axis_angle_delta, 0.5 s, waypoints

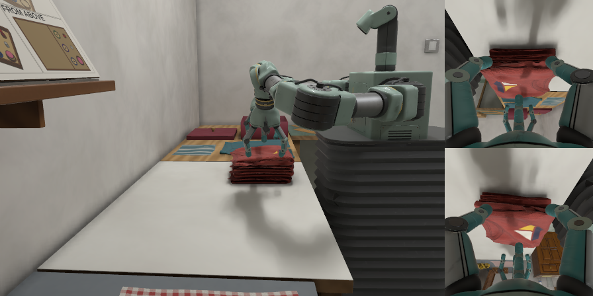R 419 -107 136, -1 27 -96, -88 45 13, 99, tips 0 -58 147, 50 29 147, -50 29 147. L 425 104 129, -1 -35 -94, 88 45 -18, 99, tips 0 58 146, 50 -29 147, -50 -29 146. Base. Camera 494 1299 368, 5 -98 -20, -100 -5 -2

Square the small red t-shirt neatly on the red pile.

right position: 0.8 1.2 1.9; rotation: -1.00 -0.03 -0.06 15.5; gripper: 10.0; thumb: 0.0 0.0 0.0; index: 0.0 0.0 0.0; middle: 0.0 0.0 0.0
left position: 0.0 -1.9 2.6; rotation: 1.00 -0.02 0.09 20.3; gripper: 9.9; thumb: 0.0 0.0 0.0; index: 0.0 0.0 0.0; middle: 0.0 0.0 0.0
base: 0.0 0.0 0.0
